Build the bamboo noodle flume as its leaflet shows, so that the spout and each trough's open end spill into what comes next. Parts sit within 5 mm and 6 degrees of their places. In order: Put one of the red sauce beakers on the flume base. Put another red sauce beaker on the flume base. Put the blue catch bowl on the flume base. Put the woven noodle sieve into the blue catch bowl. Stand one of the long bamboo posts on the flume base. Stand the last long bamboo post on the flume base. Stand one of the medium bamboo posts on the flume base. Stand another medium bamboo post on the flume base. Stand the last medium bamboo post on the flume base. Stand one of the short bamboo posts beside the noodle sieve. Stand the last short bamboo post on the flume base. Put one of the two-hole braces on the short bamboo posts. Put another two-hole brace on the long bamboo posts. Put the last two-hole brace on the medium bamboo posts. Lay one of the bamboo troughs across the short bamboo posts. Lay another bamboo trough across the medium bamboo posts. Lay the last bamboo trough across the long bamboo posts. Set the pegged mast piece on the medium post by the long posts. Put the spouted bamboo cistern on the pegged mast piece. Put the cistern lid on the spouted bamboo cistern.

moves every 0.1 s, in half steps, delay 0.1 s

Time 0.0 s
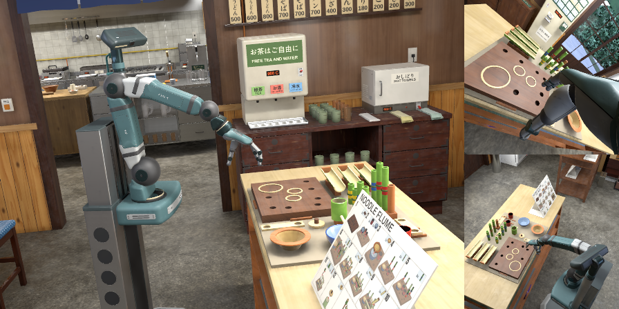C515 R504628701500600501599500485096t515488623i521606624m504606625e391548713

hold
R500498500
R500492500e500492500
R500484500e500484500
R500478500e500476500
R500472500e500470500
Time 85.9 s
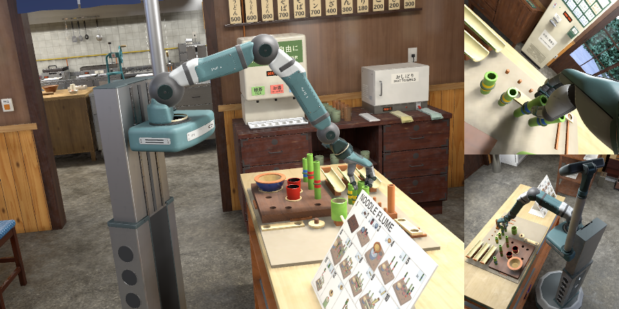C515 R605648666500600500600500505017t515531624i524563625m507563625e527522658

R489454504i499494498
R474448510500498500500
R450450519500496500500
R429458529500494500500
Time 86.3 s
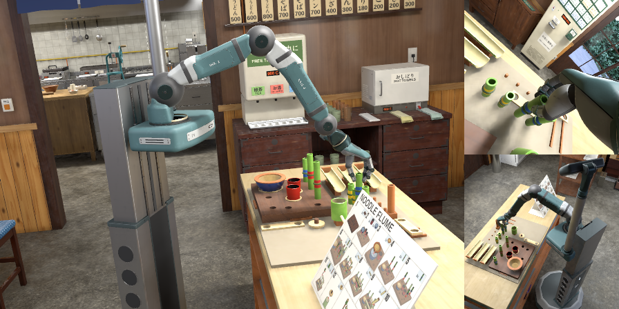C515 R602639667500600500600500505016t515532624i524563625m506563625e524514659

R416470533500492500500
R409480536499492502500
R408492537500490503500
R411504537500490503500
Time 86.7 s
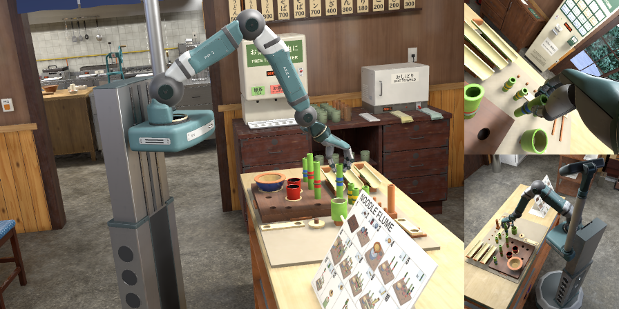C515 R585632673501600500599499511016t515532624i524563625m506563625e516501662

R429520529500492500500
R454530520500494500500
R476530512
R491520505
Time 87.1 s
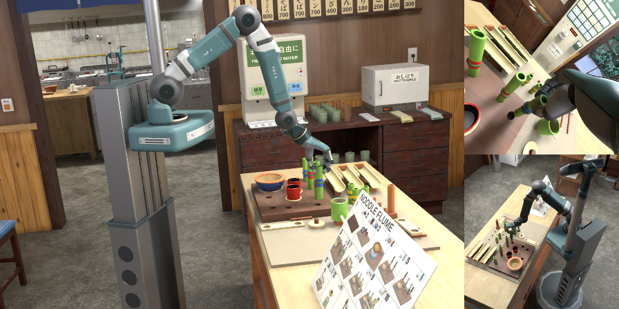C515 R570635679501600499599499517016t515532624i524563625m506563625e515499666

R498510503t499509497
hold
hold
hold
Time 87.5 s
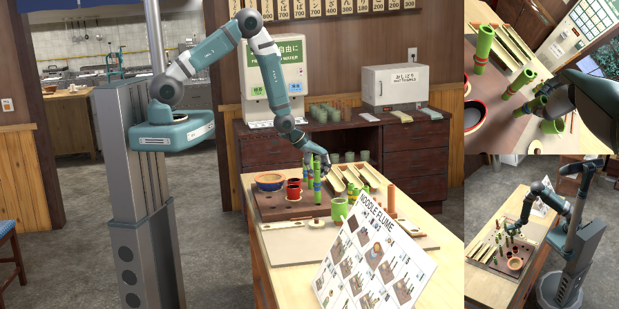C515 R568638680500600500599500517016t514532624i523563625m506563625e516501667

R501504498
R501510498
R500514500
R500514500
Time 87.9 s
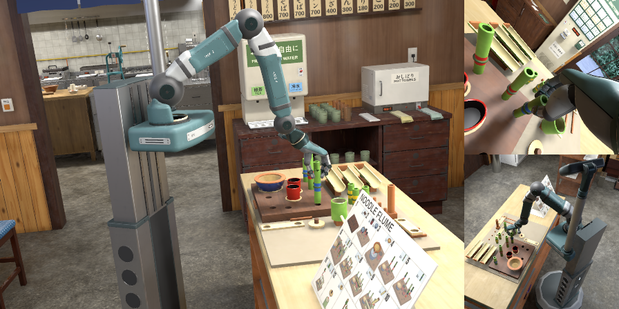C515 R569639679500600500599500517016t514532624i523563625m506563625e516502667

R500518500
R497524500501500498500
R496528499501500496500
R496524499
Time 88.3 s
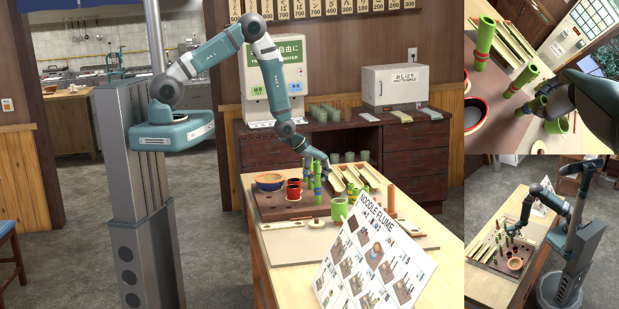C515 R568643680501600500599499517016t514532624i523563625m506563625e519505667

R496514499500500497500
Rt502509498
hold
hold
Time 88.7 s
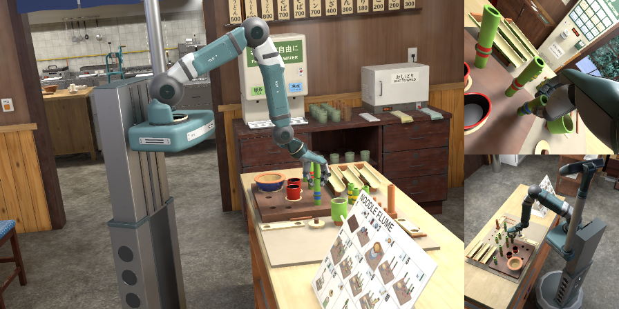C515 R568646679503600500598497517016t514532624i523563625m506563625e520509667

Rt500505499i500498499m500498499
Rt499500500i500499500m500501500
R500498500t499498500i500502500m500502500
Rt499496500i500504500m500504500
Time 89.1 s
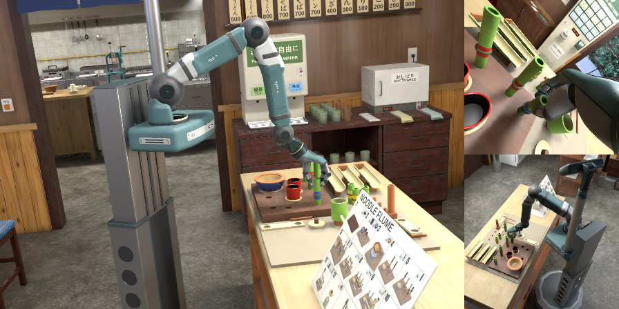C515 R568646679503600500599497517017t515531624i524563625m506563625e520509667

Rt500493500i500507500m500507500
Ri500507500
Rt501496500i500504500
R500496500t501498500
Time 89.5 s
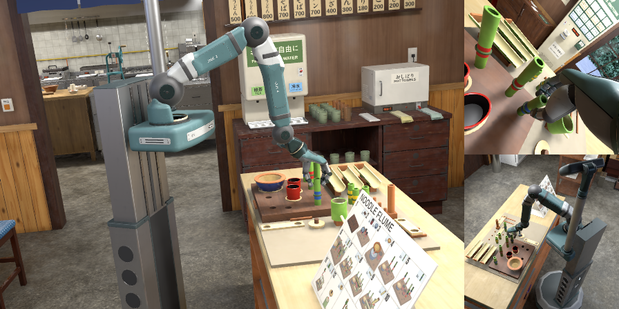C515 R568646679503600500599497517030t514525624i524569625m506570625e520508667

R500480500
R500462500m501500500
R502448497
R512444491500502500500
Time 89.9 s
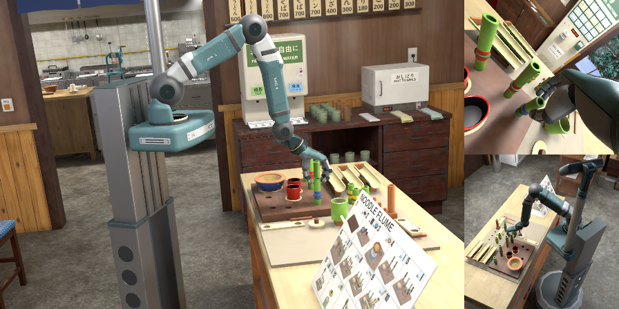C515 R568642679503600500598497517033t515523624i524571625m506571625e518505667

R530450478500506500500
R548462464500510503500t500501500i500501500
R567474450500512503500t500501500i500499500
R578486442499514502500
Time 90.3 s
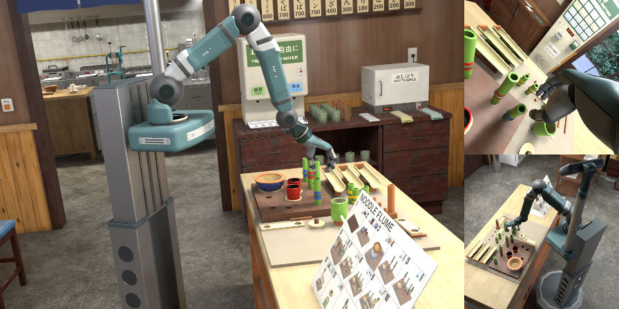C515 R574632675502600500599498513033t515523624i524571625m507571625e514497664

R581494439499514502500i500499500
R582500437500514503500t500501500i500501500m500499500
R580510436500512500500t500499500i500500501
R574520441500510500500t500499500
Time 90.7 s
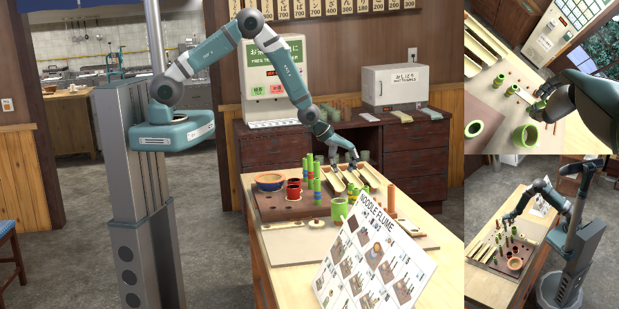C515 R591630663500600500600500502031t515524624i524570625m507571625e517502657

R560530453500508500500i500499500
R541536466500506500500
R519530482
R505518494t500501500
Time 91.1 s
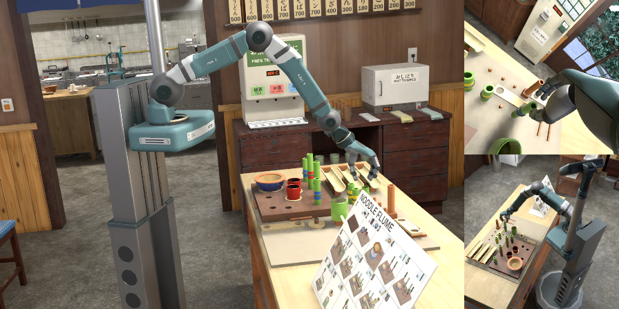C515 R605636653499600500600501496032t515523624i524570625m507570625e523513652

R500508497500500497500
hold
hold
R500502500
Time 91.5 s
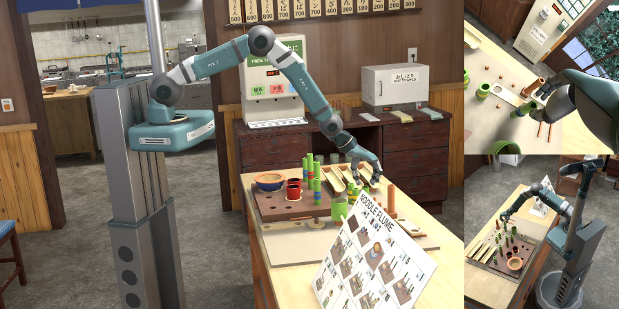C515 R605638652500600500600500496031t515524624i524570625m507570625e524515652

R500518500
R500534500
R500542500
R500538500t500505500i500495500m500495500
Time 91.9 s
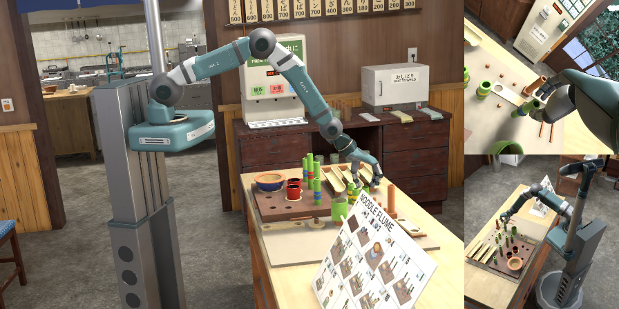C515 R605642652500600500600500496031t515524624i524570625m507570625e525518652

R499524502
R500510500t500505500i500495500m500495500
R500502500t500504500i500495500m500495500
Rt500504500i500495500m500495500
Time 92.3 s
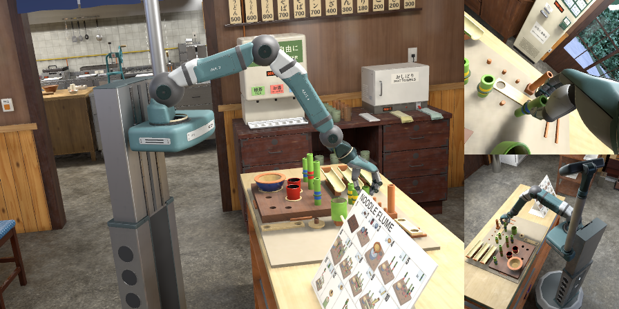C515 R606648652500600500600500496022t515529624i524565625m507565625e527523652

Rt500499500i500495500m500495500
Rt500502499i500499499m500499499
Rt501507498i499499499m499498499
Rt501513497i499498499m499498498
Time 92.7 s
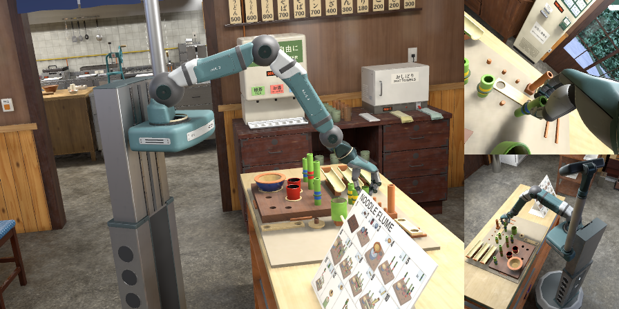C515 R605648652500600500600500496019t515528625i524561626m507561626e527523652

R500498500t501512497m500496498
R500484500i499495499
R497466500i499494498m500494498
R490444503
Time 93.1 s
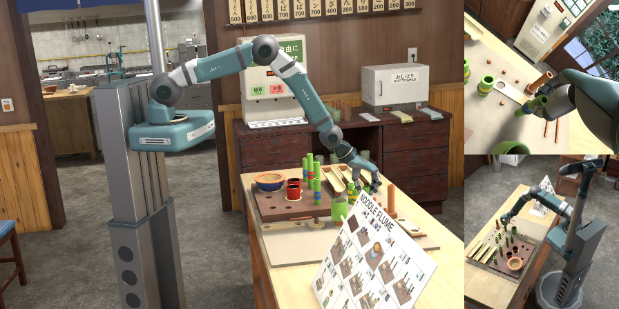C515 R605647652500600500600500496016t516532624i524563626m507563625e527522652

R479430507500498500500
R459430516
R438438525499496502500
R423450531499494502500
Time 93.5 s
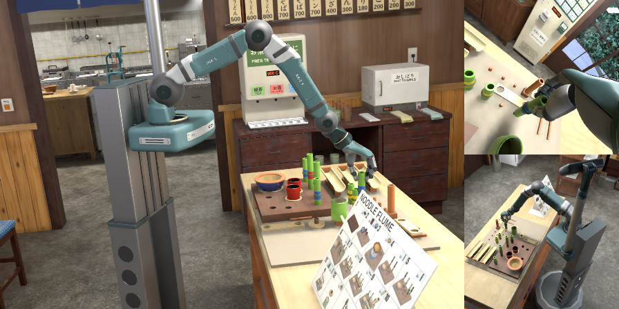C515 R601633654501600500600499497016t516531624i523562625m506562625e521508653

R415464535499494502500
R409476538500492503500
R408484540500492503500
R406490539500492500500
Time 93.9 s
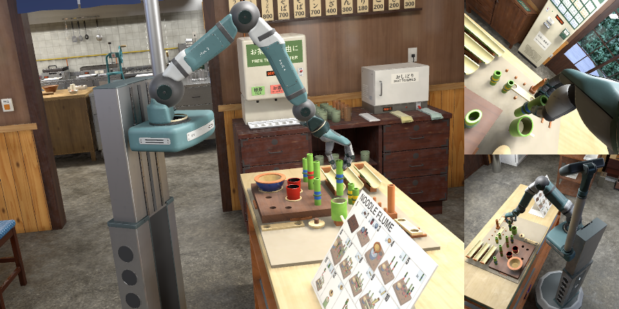C515 R583625661501600500600499502016t516531624i523562625m506562625e512494656

R405494540500490500500
R405500540500490503500t499510497m500495498
R406508539500490503500
R409520538500488500500
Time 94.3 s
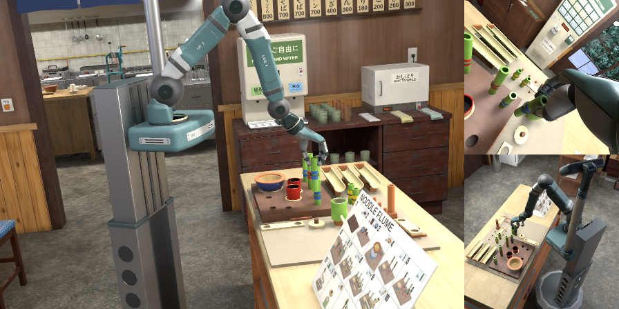C515 R562623669501600500600499509016t515531624i523562625m506562625e505487660

R415532538500488500500
R434546530500490503500
R454554523500492503500
R475544513
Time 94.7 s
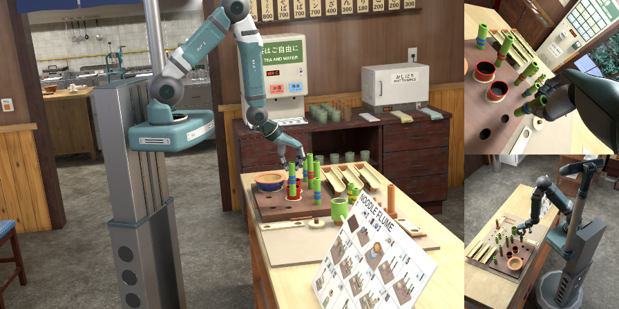C515 R544630676501600500599500517016t514531624i523562625m506562625e507489665

R488530506
R496518502
R499514502
hold
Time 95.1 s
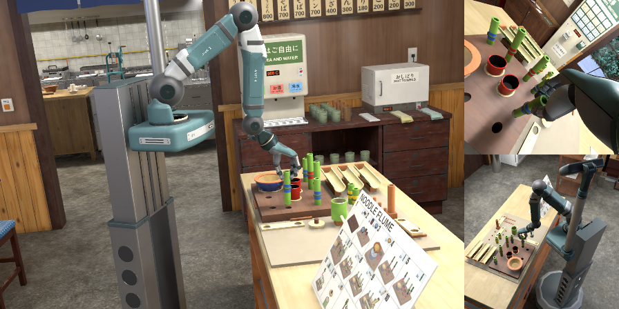C515 R541637677500600500598500519016t514531624i523562625m506562625e512496668

hold
hold
hold
R501506498
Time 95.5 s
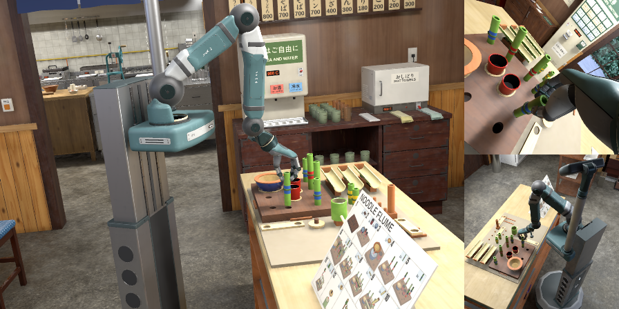C515 R541638677500600500598500519016t514531624i523562625m506562625e513497668

R501512498
R501512498
R500512500
R499520502
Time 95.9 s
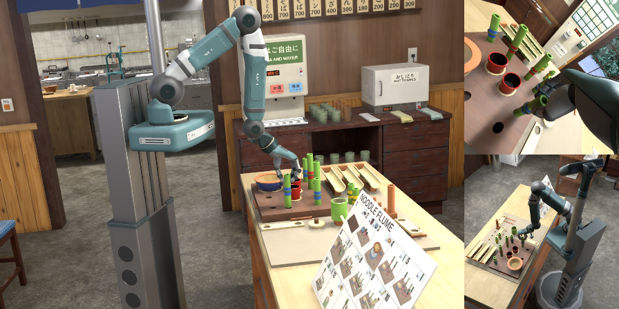C515 R541640677500600500598500519016t514531624i523562625m506562625e514499668

R497526500500498497500
R497526500498498496500
R496524502498498496500
R497514500500498497500
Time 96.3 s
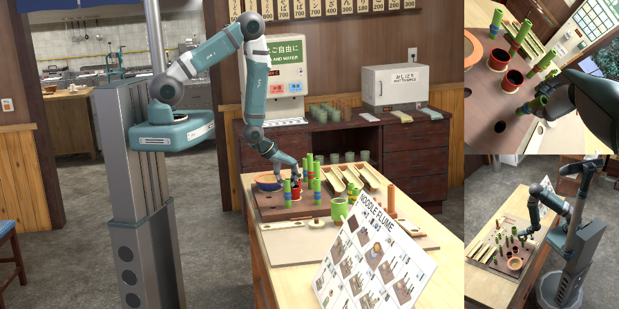C515 R541645677501600499598499520016t514531624i523562625m506562625e518504669

hold
R498500499
Rt501510497
Rt501507498i500497499m500496498
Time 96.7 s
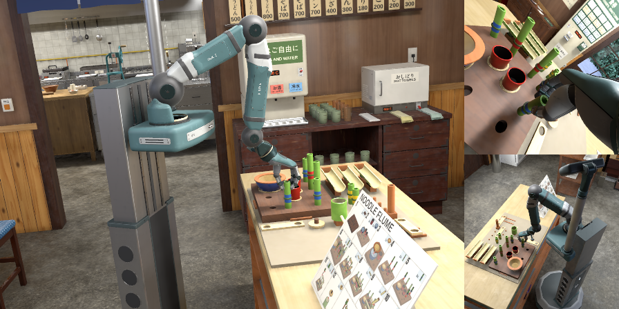C515 R541647677503600499598498521016t514531624i523562625m506562625e519507669

Rt500502500i500499500m500499500
R500498500t500499500i500501500m500501500
Rt500497500i500503500m500503500
Rt500495500i500505500m500505500
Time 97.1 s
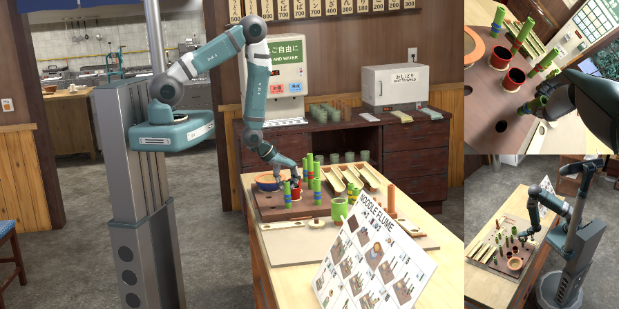C515 R540646678503600499598498521019t514529624i524563625m506563625e519507669

Rt500493500i500508500m500508500
Rt500495500i500506500m500506500
hold
R500494500
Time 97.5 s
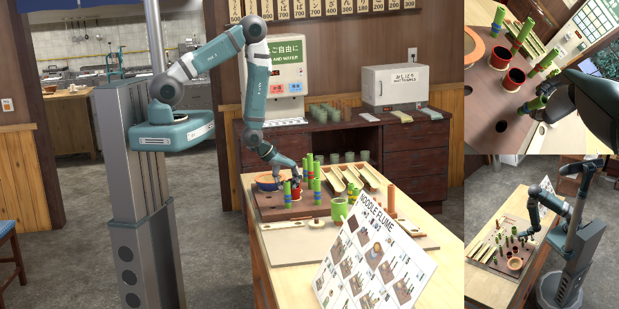C515 R540646678503600499598498521032t514523624i524570625m506571625e519506669

R500476500t501500500
R502458501
R507448501
R520450503502502501500
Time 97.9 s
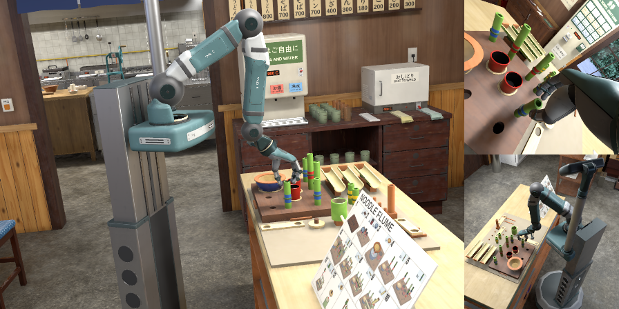C515 R541640678503600499598498521033t515523624i524571625m506571625e516501669

R548462510504504501500
R575478518504506501500t500501500
R594494522506508502500t500505499i500498500m500498499
R603504524509510502500t500501500i500501500m500499500
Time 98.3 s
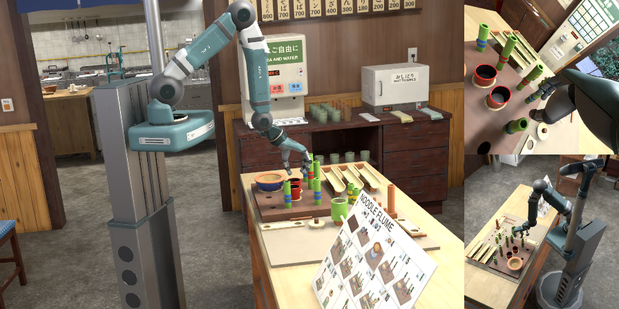C515 R556633681501600503599498516031t515524624i524570625m506571625e511495668

R606512524509510502500t500504500i500499500m500498500
R606516524509510502500t500498501m500500501
R604520523509510502500
R602524521507510501500
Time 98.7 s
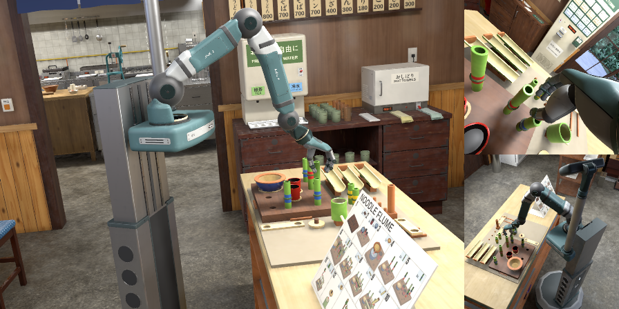C515 R576636687500600508600500509029t515526624i524570625m506570625e515501669

R601530523507510501500t500499500
R594536522507508501500
R578542517504506498500
R555544510
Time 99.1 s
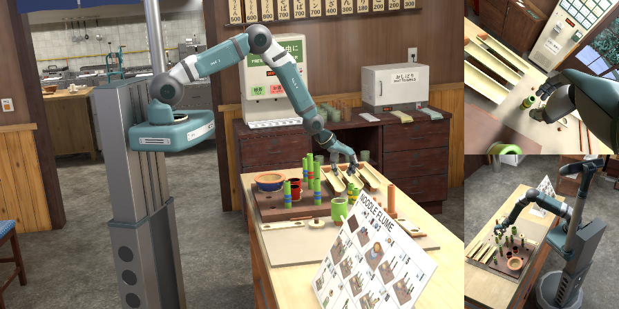C515 R598645692499599513600501503031t515524625i524569625m506570626e524518671

R529534505501502498500
R509520502
R500510500
hold
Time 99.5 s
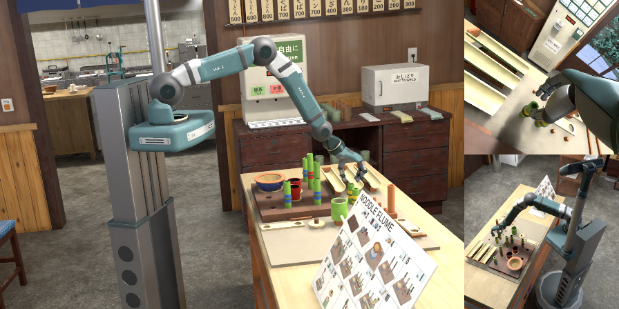C515 R602650693499599514600501502031t515524625i524569625m506570626e526524672

hold
R500518497
R500534497
R501542498
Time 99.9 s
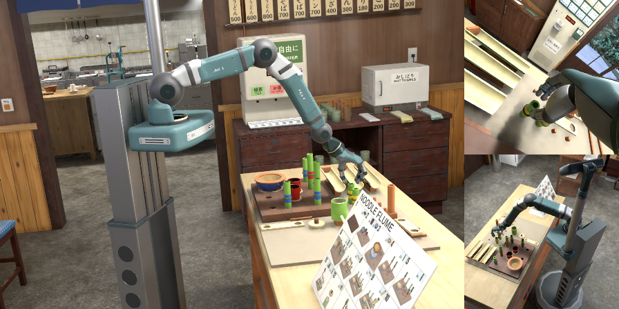C515 R602652693499599514600500502031t515524625i524569625m506570626e526526672

R501538498t500506500i500496501m500494500
R498526499
Ri500495500m500494500
R500502500t500505500i500493500m500494500
